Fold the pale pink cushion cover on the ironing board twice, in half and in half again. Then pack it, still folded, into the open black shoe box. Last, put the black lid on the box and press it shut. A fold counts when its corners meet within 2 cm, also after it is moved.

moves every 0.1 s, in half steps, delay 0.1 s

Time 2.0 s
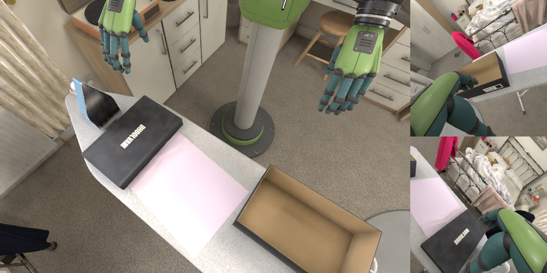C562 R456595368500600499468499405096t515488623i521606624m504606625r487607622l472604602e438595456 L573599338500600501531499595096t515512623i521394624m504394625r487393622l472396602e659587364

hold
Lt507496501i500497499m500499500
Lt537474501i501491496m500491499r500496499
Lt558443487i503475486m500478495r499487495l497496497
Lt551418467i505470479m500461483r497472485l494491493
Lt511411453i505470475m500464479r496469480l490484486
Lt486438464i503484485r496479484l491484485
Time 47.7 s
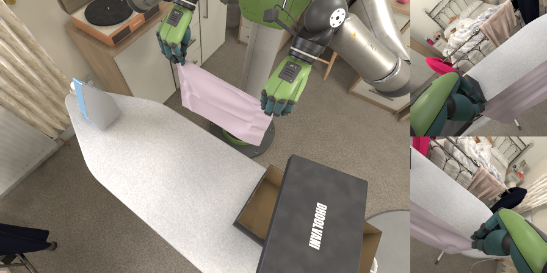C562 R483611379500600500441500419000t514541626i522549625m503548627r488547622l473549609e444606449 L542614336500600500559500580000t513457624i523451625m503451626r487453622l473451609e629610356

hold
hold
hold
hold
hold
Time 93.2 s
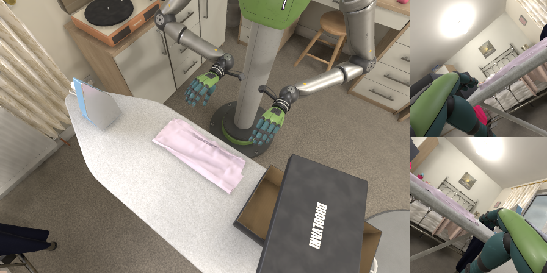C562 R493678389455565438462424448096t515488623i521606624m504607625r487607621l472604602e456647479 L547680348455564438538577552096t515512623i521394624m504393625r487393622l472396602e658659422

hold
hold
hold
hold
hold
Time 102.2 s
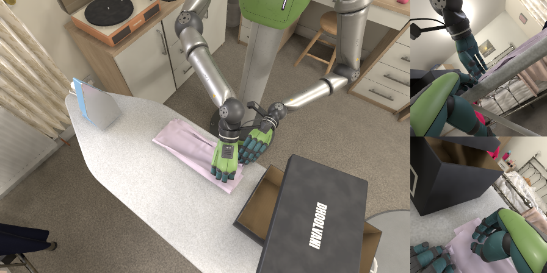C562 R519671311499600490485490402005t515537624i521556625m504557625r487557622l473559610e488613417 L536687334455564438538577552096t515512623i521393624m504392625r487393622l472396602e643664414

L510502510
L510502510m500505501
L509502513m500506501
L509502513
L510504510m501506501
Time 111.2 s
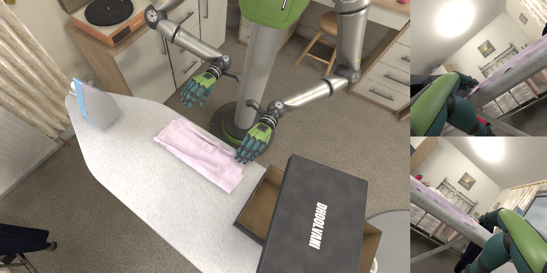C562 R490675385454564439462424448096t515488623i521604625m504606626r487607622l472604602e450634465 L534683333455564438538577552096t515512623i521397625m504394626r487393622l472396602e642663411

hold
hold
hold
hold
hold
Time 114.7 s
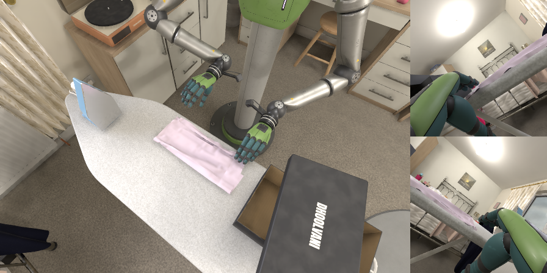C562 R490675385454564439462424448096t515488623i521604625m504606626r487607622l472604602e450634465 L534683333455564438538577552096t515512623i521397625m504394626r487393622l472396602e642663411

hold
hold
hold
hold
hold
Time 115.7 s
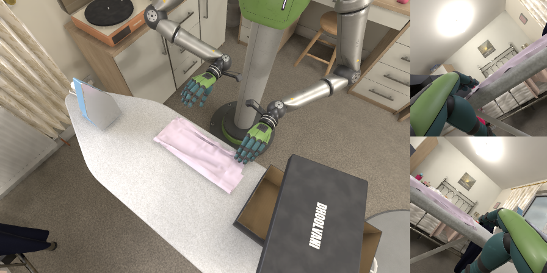C562 R490675385454564439462424448096t515488623i521604625m504606626r487607622l472604602e450634465 L534683333455564438538577552096t515512623i521397625m504394626r487393622l472396602e642663411

hold
R488506477 L500504500
R475512454e500492484 L497508499
R468514445e501490481 L496510497
R469516446e504492482 L496508497
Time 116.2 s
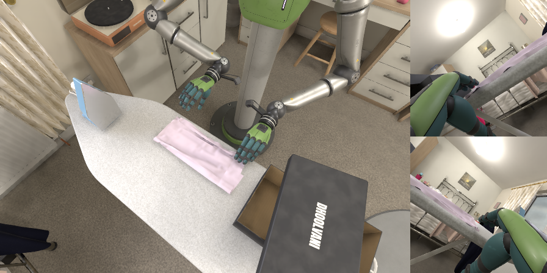C562 R487676380454564439462424448096t515488623i521604625m504606626r487607622l472604602e450633463 L533683333455564438538577552096t515512623i521397625m504394626r487393622l472396602e641663412

R474518455 L497508499
R479520466 L497508499
R487522480 L500508500
R494522489 L500508500
R498514496
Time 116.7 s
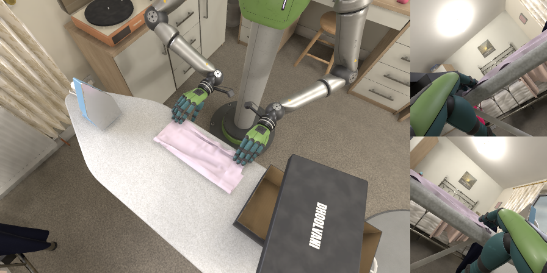C562 R480681370454565439462424448096t515488623i521604625m504606626r487607622l472604602e451633460 L533686332455564438538577552096t515512623i521397625m504394626r487393622l472396602e640664412

Li500498499
Li500498499
Ri500502499 Li500497499
hold
hold
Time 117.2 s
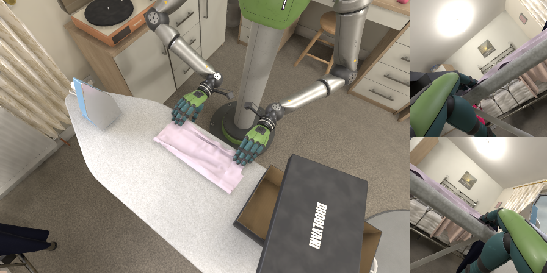C562 R480683369454564439462424448096t515488623i521604625m504606626r487607622l472604602e452634460 L533686332455564438538577552096t515512623i521396625m504394626r487393622l472396602e640664413

Ri500503499 L500500500i500499500
hold
Ri500504499 Li500501500
Ri500501500
R501500502i500499500 L501500502
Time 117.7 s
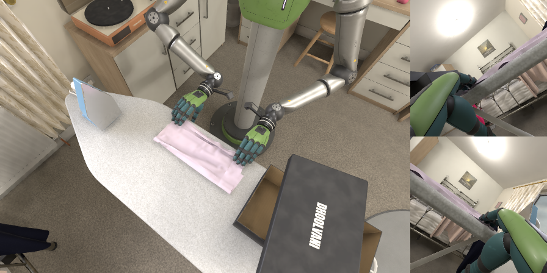C562 R480683369454564439462424448096t515488623i521607624m504606626r487607622l472604602e452634460 L533686332455564438538577552096t515512623i521394624m504394625r487393622l472396602e640664413

R507500508 L506500506
R512500514 L508500511
R514502517e502502499 L509500513
R512502518i500503499 L508500511
R511502517 L508500511
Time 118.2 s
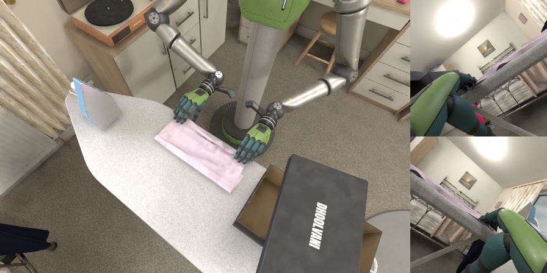C562 R482683372454564439462423448096t515488623i521604625m504606626r487607622l472604602e452634460 L534686334455564438538577552096t515512623i521394624m504394625r487393622l472396602e642664414

R512502518 L509500513
R514502517 L509500513
R512502514i500501500 L508500511
hold
hold
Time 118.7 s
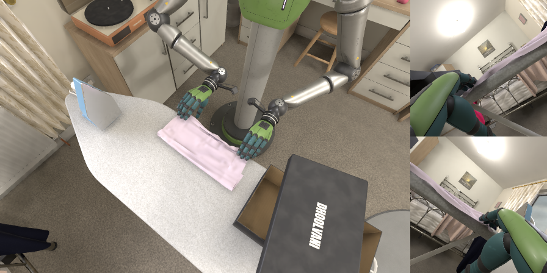C562 R485684376454564439462424448096t515488623i521606624m504607625r487607622l472604602e453636462 L537686338455564438538577552096t515512623i521394624m504394625r487393622l472396602e644664417

R500500500m500499500
hold
hold
hold
hold
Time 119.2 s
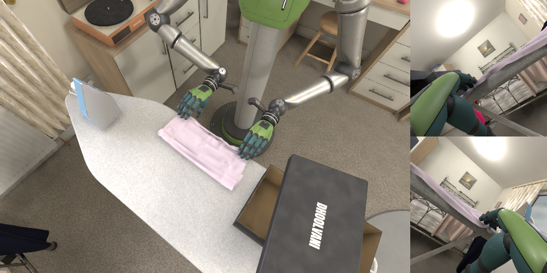C562 R486684377454564439462424448096t515488623i521606624m504607625r487607622l472604602e453636462 L537686338455564438538577552096t515512623i521394624m504394625r487393622l472396602e644664417

Rm500498500
hold
hold
hold
R507480510 L508480511e518490495
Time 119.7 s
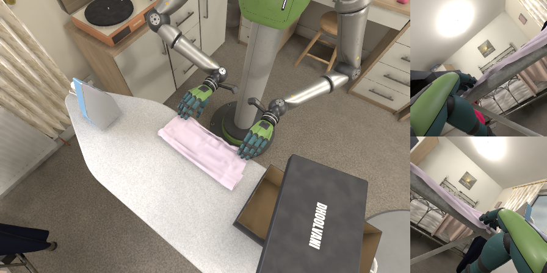C562 R486684376454564439462424448096t515488623i521606624m504607625r487607622l472604602e453636462 L537686338455564438538577552096t515512623i521394624m504394625r487393622l472396602e644664417

R516462521 L519464522
R526468536495500503500m500501500e497500504 L532470535496500505500
R532488546490500507500m500501500e510522515 L542488541490500507500
R536498549489500508500e520540528 L547498541489500508500
R532502542490500507500e522542532 L541502535490500507500
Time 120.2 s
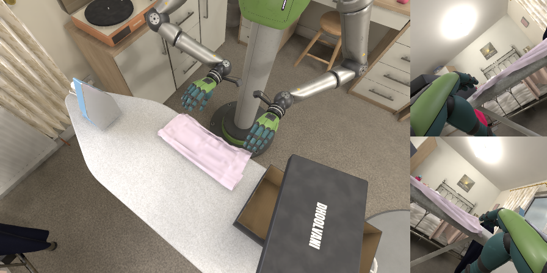C562 R491678383453561436464421450096t515488623i521606624m504606625r487607622l472604602e452637464 L543680344453561436536579550096t515512623i521394624m504394625r487393622l472396602e652662421

R518502525493500504500e513526520 L525502521493500504500
R507502508496500502500
hold
hold
hold
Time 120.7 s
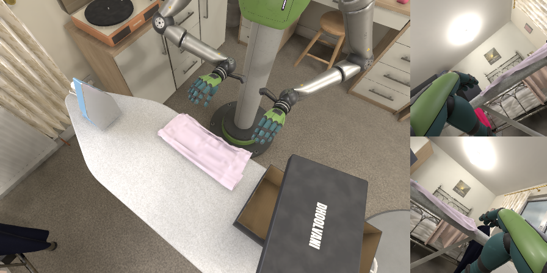C562 R495678389451556433467417455096t515488623i521606624m504606625r487607622l472604602e455642468 L549681349451556433533583545096t515512623i521394624m504394625r487393622l472396602e657660426

hold
hold
hold
hold
hold
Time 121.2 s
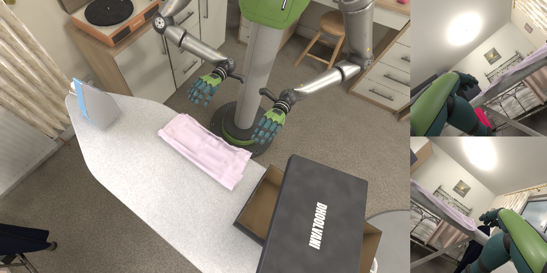C562 R495678389451556433467417455096t515488623i521606624m504606625r487607622l472604602e455642468 L549681349451556433533583545096t515512623i521394624m504394625r487393622l472396602e657660426

hold
R494500494495500503500t500510501i500491501m500495500r500495500l500497502 L494502494496500505500t500495502i500510502m500505500r500505500l500503502
R489502488490500507500t500516501i500485501m500489500r500489500l500492504e507508508 L489502488490500507500t500490502i500516502m500510500r500511500l500508504
R487504484489500508500t500516501i500485501m500488500r500489500l500492504e508514511 L488502486489500508500t500488501i500515501m500512500r500512500l501509504
R488504486489500508500t500513500i500488500m500488500r500489500l500494503e508512511 L488502486489500508500t500488501i500511500m500512500r500512500l501508504
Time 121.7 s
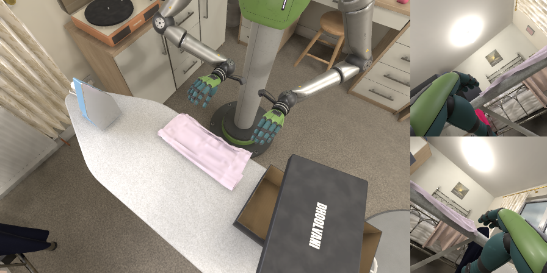C562 R494678388450554432468416457094t515493624i521601625m504603625r487604622l472603603e456643469 L548681348450554432531584544096t515510624i521400625m504397625r487396622l472398603e656660425

R487502484489500508500t500507500i500488500m500488500r500489500l500495503e508510507 L487504484489500508500t500492500i500510500m500512500r500512500l500506503
R488502486490500507500t500507500i500495500m500488500r500489500l500491503e508510507 L487502484489500508500i500504500m500512500r500512500l500509502
R488502486490500507500t500505500i500495500m500495500r500490500e508510507 L488502486489500508500t500498498i500504500m500505500r500505500l500509502
R488502486489500508500m500495500r500495500l500495501e509510504 L489502488490500507500t500493499i500503500m500505500r500505500l500504500
R491502491t500503500i500497500m500500499r500497500l500496499 L493502490494500506500t500501500i500501500m500501500l499501499
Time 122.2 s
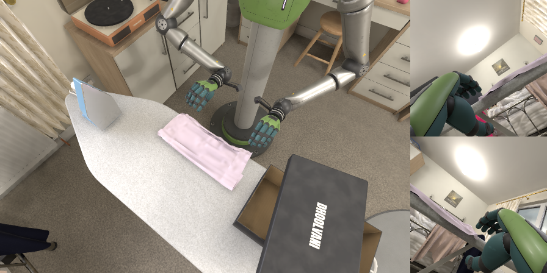C562 R490678384446541427476409466057t515511624i521583625m504583625r488584622l473586610e458646471 L544681343446541426524591533064t515496625i521417626m504417626r487416622l473415610e651661419

R495502496t500501500i500499500m500498500l500504499 L494500494t500496500i500503499m500504499l499500498
R491498487t500503500i500498500l500499498 L491498487500500500500t500498500i500501500m500502500l499494498
R481496474t501508499i500495499m500497500 L482496475t500496500l499496498
R476496468t500499500i501500500m500499500l499499499 L477496469t500495500l500500499
R476496468t500497500i500502500l499500500 L477496469i500502500m500501500l500503500
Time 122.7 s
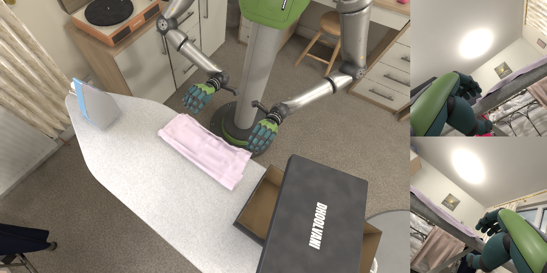C562 R487678380445538426478407469049t515516624i521578625m504581625r488581622l473583609e458646470 L541681339445537425522593531056t515491625i521420626m505420625r487419622l473414609e648662415

R476494468 L479494470t501491499i500505499m500503499
R478496471 L480494472t500499500i500501500m499500500
R487498484 L487498484i500498500
hold
Lm500499500
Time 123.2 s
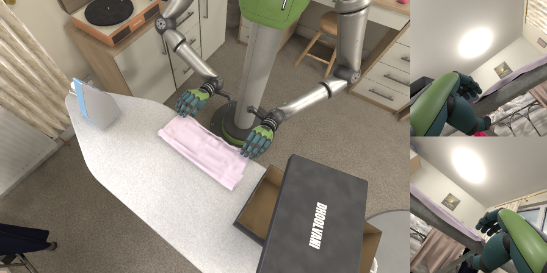C562 R481677372445538426478407469052t515513624i521580625m504580625r488581622l472583609e458645468 L536679332445538425522593531050t515485624i521421625m504421625r487419622l473417609e642663411

R500500500
R500498500t500502500i500498500m500498500r500498500l500498500 L502498499t500499500m501500500r500502500l500502500
R500488500t500504500m500499500e494492494 L502488499t500495500i500503500m500502500
R500478500t500502500m500498500r500498500 L501478502t500498500i500502500r500502500
R500474500m500500501r500496500l500496500 L501474502t500498500i500501500m500501500r500504500l500504500
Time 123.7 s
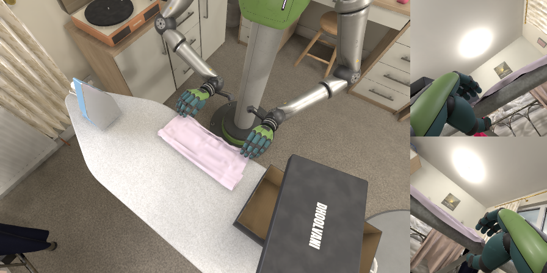C562 R481676372445538426478407469049t515515624i521579625m504579625r488580622l472582609e457644467 L536679332445538425522593531050t515486625i521420625m504420625r487420622l473418609e642663411

R501476502t500505500i500497500m500498500r500494500l500494500 L501476502t500494499i500503500m500502500r500506500l500507500e501502511
R501480502t500502500i500498500m500498500r500498500l500498500 L500480500t500495500i500505500m500505500l500504500
R500484500t500504500i500495500m500494499r500496500l500497500 L500484500i500505500m500505500r500504500l500503500
R500490500t500503500i500495500m500495500 L500490500t500501500i500501500m500502500
Rt500500501i501500500m499500500r500496500l501496500 Lt500495499i500503499m500501499r500501500
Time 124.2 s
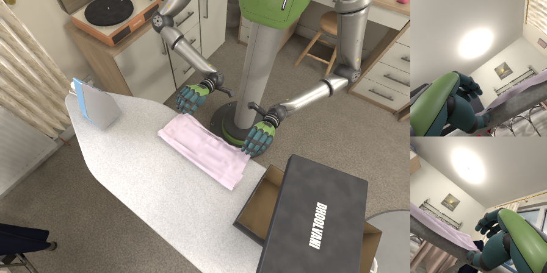C562 R482670372445538426478407469042t515519624i521576625m504576625r488575622l472577609e455642468 L536673333445538426522593531039t515479624i521426625m504425625r487427622l473424609e643663413

R500500500t500506500i500498500m500499500r500496500l501496500 Lt500499500i500502500m500502500
Rt500501500m500498500r500500499l501500500 Lt500495500i500503500
Rt500504499m500498500r500497500l500497500 Lt500492499i500505500m500503500
Rt500508498i500495499m500497499r500497500l500496500 Lt500498500i500502500r500504500l500503500
R500502500t500503500i500498500m500497500r500497500l500497500 L500502500t500497500i500504500m500505500r500505500l500504500
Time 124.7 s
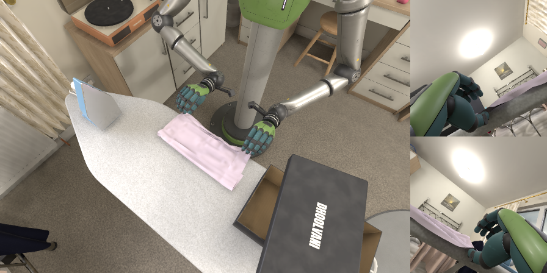C562 R482669372445538426478407469035t515523624i521572625m504573625r488571621l473573609e455642468 L536672333445538425522593531033t515476624i521429625m504428625r487428622l473425609e643663413

R500504500t500502500i500496500m500496500r500495500l500495500 L501504502i500504500r500505500l500504500
R501506502t500501501m500496501r500495500l500495500 L501506502t500497500m500504500r500506500l500504500
R501506502i500496500m500496500r500495500l500495500 L503506501t500497500i500504500m500505500r500505500l500505500
R501506502t500503500i500496500m500495500r500495500l500495500 L502506499t500497500i500504500m500505500r500506500l500505500
R503506501t500504500m500495500r500495500l500495500 L501506502t500497500i500504500m500505500r500506500l500505500
